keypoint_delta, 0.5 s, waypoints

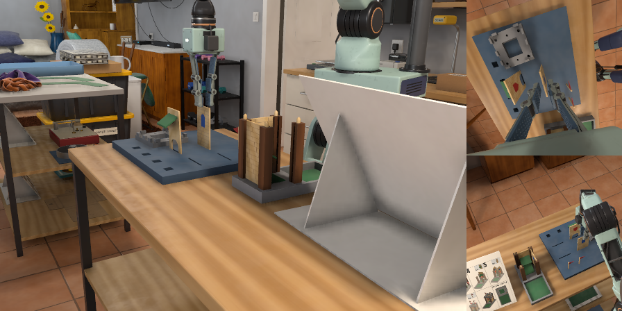R -76 208 1226, 0 100 -1, 85 0 53, 20. Base. Camera 1183, 0 29 96, 100 -1 0

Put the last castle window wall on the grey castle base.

R501558499498499501498500501 B500500500
